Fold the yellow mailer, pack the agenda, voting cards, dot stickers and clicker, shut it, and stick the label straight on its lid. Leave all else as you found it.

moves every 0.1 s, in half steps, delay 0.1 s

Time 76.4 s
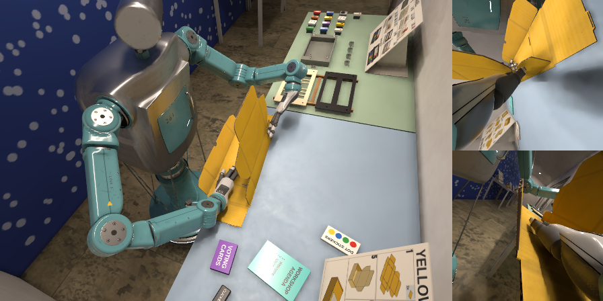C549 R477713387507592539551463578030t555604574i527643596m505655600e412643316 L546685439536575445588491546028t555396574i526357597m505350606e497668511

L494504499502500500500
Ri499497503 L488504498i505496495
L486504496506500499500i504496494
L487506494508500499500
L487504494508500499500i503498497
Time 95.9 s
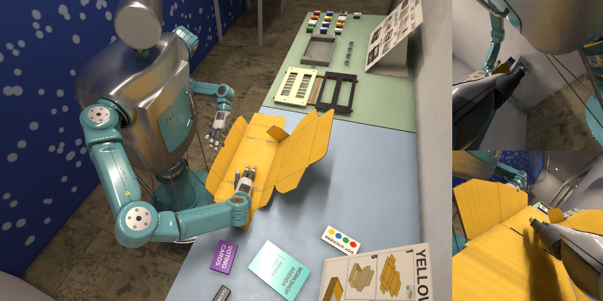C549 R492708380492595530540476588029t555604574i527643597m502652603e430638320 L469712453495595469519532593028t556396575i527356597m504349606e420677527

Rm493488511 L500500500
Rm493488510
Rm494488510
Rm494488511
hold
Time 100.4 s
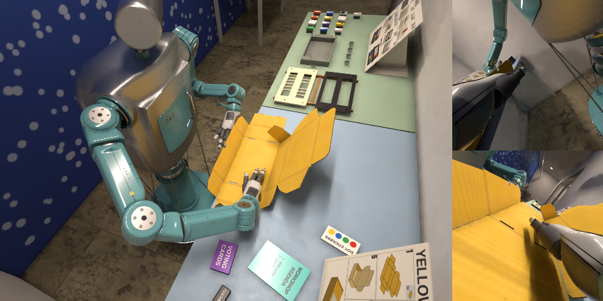C549 R499710377496595531544473586030t555604574i527644597m504654601e431641322 L479711451494595469523532592028t556396575i527356597m504349606e432682524

R496514499
R496514499
R498512500
R498514500m500497504
R496514499m500496505
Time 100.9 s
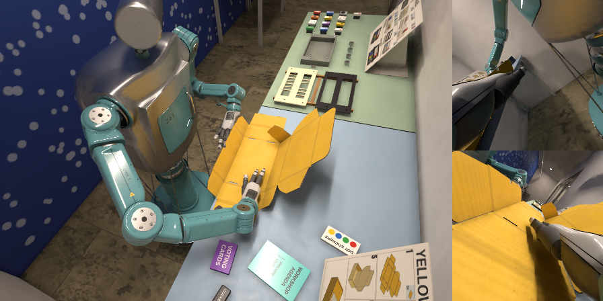C549 R499711377497595532544472585032t555604574i527645595m505658596e431642323 L479711451494595469523532592028t556396575i527356597m504349606e432682524

R496516498i500498502m500495507
R496516498i500497503
R496516499i500496504m500493509
R494518499i499497504m499491511
R494520497m499490512
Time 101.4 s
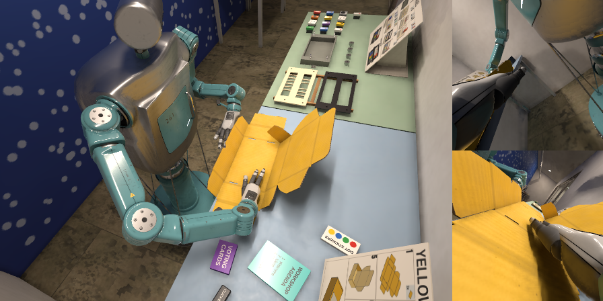C549 R498713377498594534544470585034t555604574i527646593m505660594e430644323 L479711451494595469523532592028t556396575i527356597m504349606e432682524

Ri499495507
Ri500495507m500487515
Ri500494508m500486516
Ri500492508m500484517
R494518497i499492508m499483518
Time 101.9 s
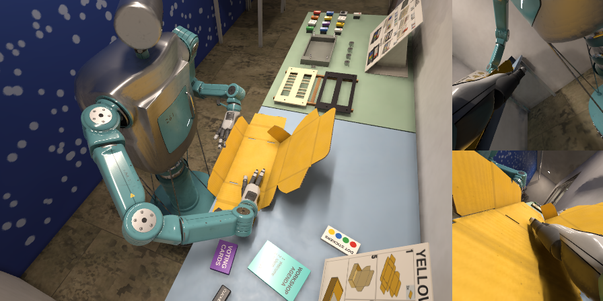C549 R499713377499594535544469585033t555604574i527646594m505659595e430645323 L479711451494595469523532592028t556396575i527356597m504349606e432682524

Rt503496499
hold
Rt503496499
Rt503494498i500494507
Rt502494498
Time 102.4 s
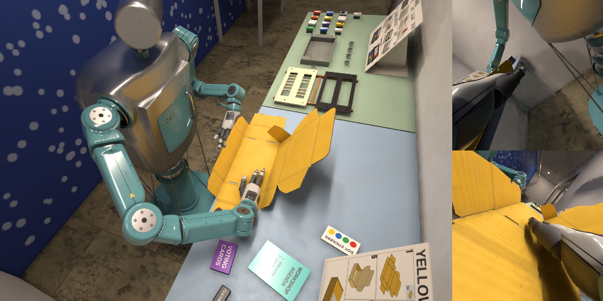C549 R499712378499594535544469584037t558600573i527645595m504658596e430645323 L479711451494595469523532592028t556396575i527356597m504349606e432682524

Rt502494497
Rt508492497
Rt511492497
Rt510494498
Rt507496499
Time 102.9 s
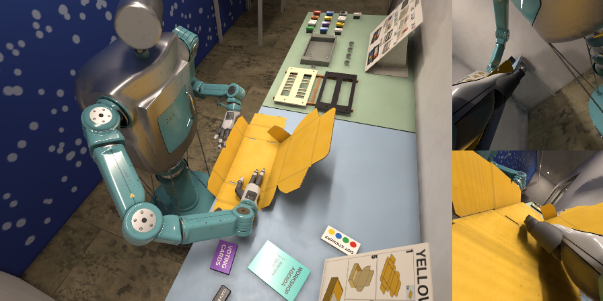C549 R499712378499594535544469584047t566590569i527645595m504658596e430645323 L479711451494595469523532592028t556396575i527356597m504349606e432682524

Rt504498500
Rt501499500
Rt499500500
R493516495
R493508495
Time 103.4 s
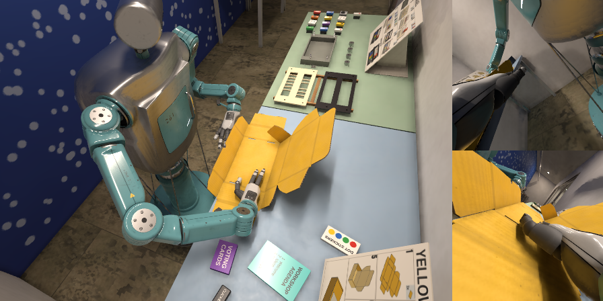C549 R499712378499594535544469584049t570587568i527645595m504657596e430645323 L479711451494595469523532592028t556396575i527356597m504349606e432682524

R492496497m500484516
R494482497
R498472498491498507500i500497503m500487513
R500466498t500501499i500499501
R508470499494500503500t500501498
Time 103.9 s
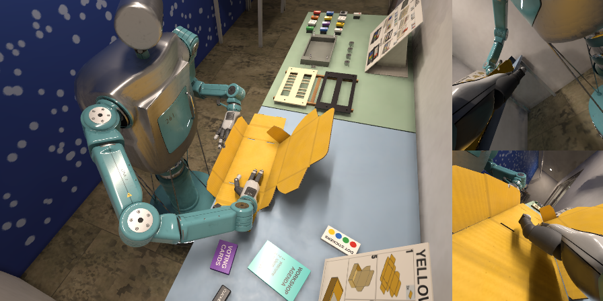C549 R498706377496595531544474586039t570587568i527639602m504644610e430640321 L479711451494595469523532592028t556396575i527356597m504349606e432682524

R521480497496504501500t500501498
R523492497t500501497
R516506498t500501497 L500502500
R508512499t500501497
Rt500501498
